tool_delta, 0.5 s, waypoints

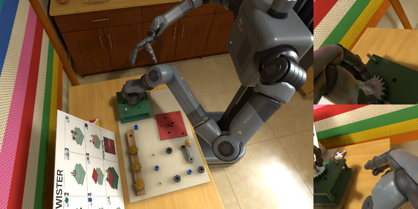R -50 712 728, 13 60 -79, -99 3 -14, 96, tips 17 -13 122, 29 106 123, 6 107 125, -18 107 121. L -90 716 512, -7 100 -3, 98 6 -21, 28, tips 16 -25 124, 26 -69 124, 6 -69 124, -13 -40 66. Base. Camera 827, 2 84 55, 100 -2 0

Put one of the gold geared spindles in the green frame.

Rt500500500 L494499465500500500501t500501500i500499500m500499500r500500499 B500500500
